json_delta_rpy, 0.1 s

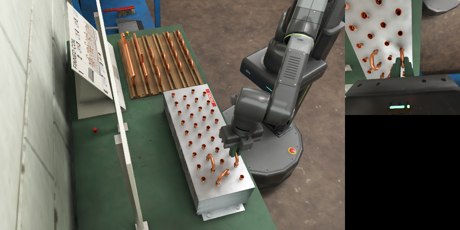R 599 262 157, 0 0 -100, -94 35 0, 9. Base. Camera 1034 532 926, -37 -50 -78, -81 58 1

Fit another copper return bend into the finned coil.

{"arm": {"grip": 0.23}}
